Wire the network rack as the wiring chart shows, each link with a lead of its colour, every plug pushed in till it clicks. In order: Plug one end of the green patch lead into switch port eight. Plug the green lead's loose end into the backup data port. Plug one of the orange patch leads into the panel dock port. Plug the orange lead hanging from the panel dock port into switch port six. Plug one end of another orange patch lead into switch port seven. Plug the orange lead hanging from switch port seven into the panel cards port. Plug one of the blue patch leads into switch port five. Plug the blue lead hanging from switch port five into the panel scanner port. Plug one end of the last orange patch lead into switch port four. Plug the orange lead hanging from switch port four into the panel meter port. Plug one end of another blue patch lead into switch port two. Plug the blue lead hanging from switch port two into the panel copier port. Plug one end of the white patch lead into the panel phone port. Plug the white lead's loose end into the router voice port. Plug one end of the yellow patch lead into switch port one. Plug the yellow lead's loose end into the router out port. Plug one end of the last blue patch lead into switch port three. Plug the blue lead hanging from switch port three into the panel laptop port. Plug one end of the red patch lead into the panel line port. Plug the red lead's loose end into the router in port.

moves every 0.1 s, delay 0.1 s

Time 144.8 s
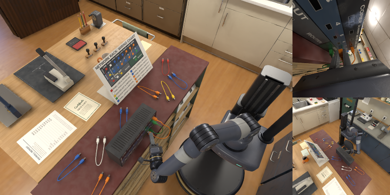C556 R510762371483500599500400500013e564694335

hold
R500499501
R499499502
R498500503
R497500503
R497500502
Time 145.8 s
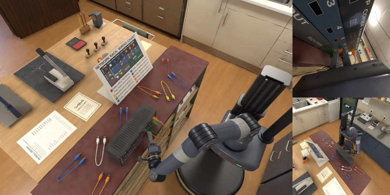C556 R508762372483500599500400500013e563694336

hold
R499499502
R499499502
R499499502
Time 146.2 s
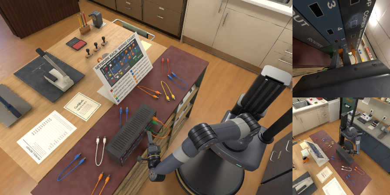C556 R507763372483500599500400500013e563695336

R499499502
R498499502
R498499503
R498499503
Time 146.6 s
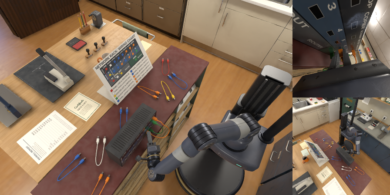C556 R507763372483500599500400500013e562695336

hold
R498500502
R498499503
R497499503
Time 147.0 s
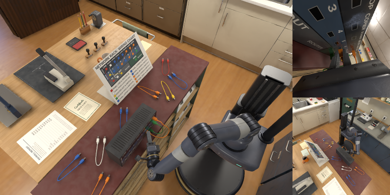C556 R506763373483500599500400500013e562695336

R497499503
R496499504
hold
R496499505
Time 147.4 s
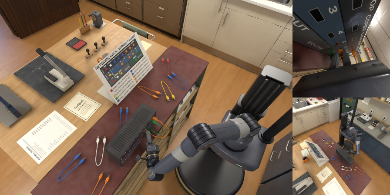C556 R506763373484500599500400500013e562696337

hold
R497499504
R497499504
R497499504
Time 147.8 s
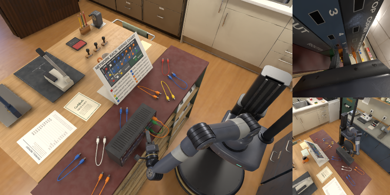C556 R505763374484500599500400500013e562696337

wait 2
R498499503
R500499502
R501499501
R502500500
hold
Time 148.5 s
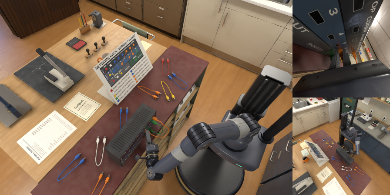C556 R505763374483500599500400500013e562695337

R502500500
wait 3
R502500500499500500514
hold
hold
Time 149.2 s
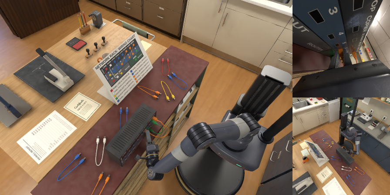C556 R505763373483500598500400500020e562695337

R501499500
hold
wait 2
R501500499
R500500497
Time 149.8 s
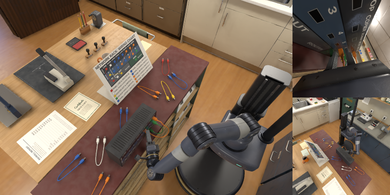C556 R505763373483501598500400501027e562695337

R500499495
R501499493
R504499489
R507499486
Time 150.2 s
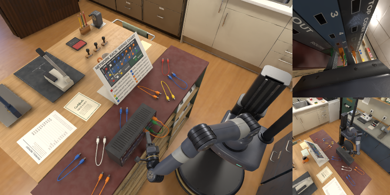C556 R505763370483501599500400501027e562696335

R509499485
R510498484499501502500
R510496486497501505500
R510493490495501507500
